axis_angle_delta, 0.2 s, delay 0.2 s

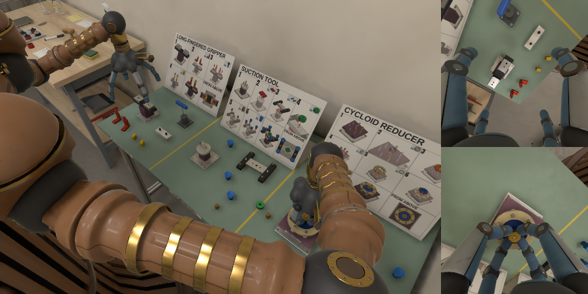R 625 -407 93, -1 -1 -100, 2 100 -1, 21, tips 0 -20 178, 20 0 178, 1 20 179, -20 0 179. L 449 446 214, 0 0 -100, 0 -100 0, 195, tips 0 110 179, 110 0 179, 0 -110 179, -110 0 179. Base. Camera 184 -621 900, 37 57 -73, 81 -59 -6

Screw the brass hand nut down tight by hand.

right position: 0.0 0.0 0.1; rotation: 0.00 0.00 -1.00 24.9; gripper: 0.6; thumb: 0.0 1.7 -1.0; index: -2.4 0.1 -1.5; middle: -0.2 -2.5 -1.5; ring: 2.6 -0.1 -1.6
left position: 0.0 0.0 0.0
base: 0.0 0.0 0.0
